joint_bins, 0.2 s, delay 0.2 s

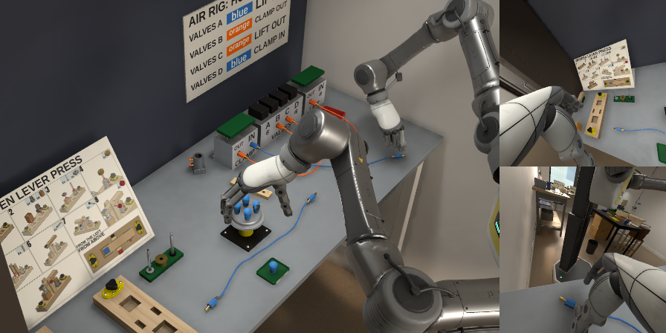R joints 28 113 -89 90 -35 75 41, 195 -615 59, -29 -4 -96, -16 99 0, 27, tips 15 21 122, 17 81 123, 7 47 80, -11 43 71. L joints 92 33 -59 100 62 -99 80, 674 -31 355, 0 0 -100, -100 0 0, 104, tips 9 10 133, 25 -112 135, 6 -113 135, -11 -113 131. Torso joints 730. Base. Camera 775 930 1276, -6 -76 -64, -100 6 3

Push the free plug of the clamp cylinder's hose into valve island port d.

128 128 128 128 128 128 128 66 128 128 128 128 128 128 128 128 128 128 128 128 128 128 128 128 128 128 128 255 128 128 128 128 128 128 128 128 128 128 128 128 128 128 128 128
